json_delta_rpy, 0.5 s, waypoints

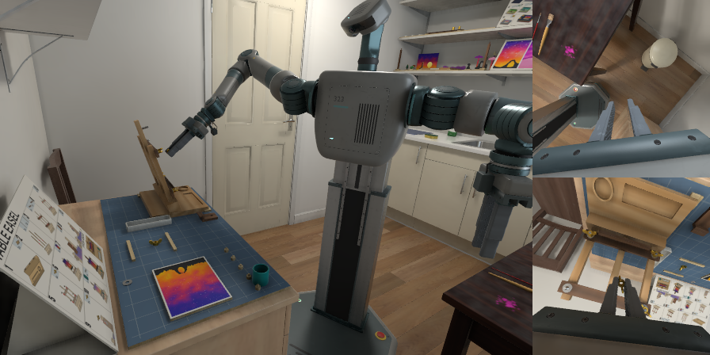R 305 -664 1037, 66 -34 -67, 37 92 -11, 14. L 394 374 1017, 0 0 -100, 97 26 0, 30. Base. Camera 1107 246 1324, -83 -47 -31, -51 86 5

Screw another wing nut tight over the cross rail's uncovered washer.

{"right": {"position": {"x": -48.8, "y": -108.3, "z": 38.9}, "rotation": {"roll": -4.6, "pitch": -25.1, "yaw": -3.5}, "grip": 0.00}, "left": {"position": {"x": 0.1, "y": 0.0, "z": 0.3}, "rotation": {"roll": 0.1, "pitch": 0.0, "yaw": 0.0}}}
